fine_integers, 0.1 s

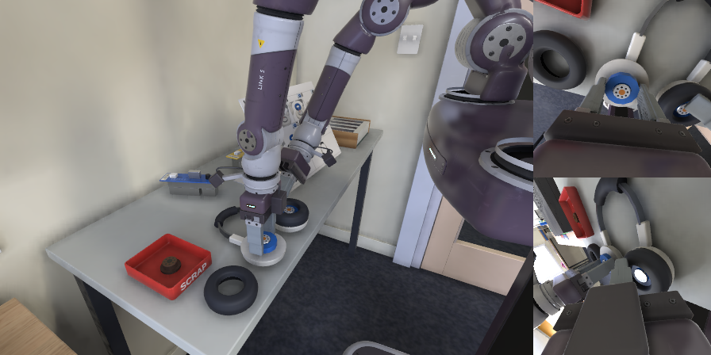R 430 -8 64, 18 70 -69, -16 -67 -73, 0. L 417 104 42, 0 0 -100, 2 -100 0, 56. Base. Camera 225 520 412, 36 -82 -45, -92 -39 -1
42974,-814,6416,-23160,2788,-1265,0,41735,10403,4151,31413,389,1,5554,0,0,0

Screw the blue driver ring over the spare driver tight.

42744,-676,5895,-23244,2843,-1166,0,41657,10391,4076,31447,489,-50,4546,-12,11,1
